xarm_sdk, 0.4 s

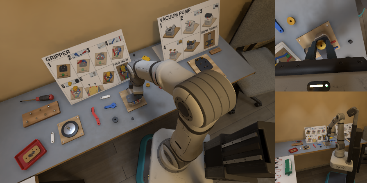R 271 -273 891, 0 0 -100, -17 99 0, 24. Base. Camera 196 114 1651, 10 -46 -88, -99 -14 -3
arm.set_servo_cartesian([271.4, -272.6, 891.0, -180.0, -0.1, -170.2])
arm.set_gripper_position(184)
base.move(0.0, 0.0, 0.0)

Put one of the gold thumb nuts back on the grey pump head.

arm.set_servo_cartesian([273.1, -273.6, 890.9, -180.0, 0.2, -217.7])
arm.set_gripper_position(299)
base.move(-0.2, 0.0, 0.0)
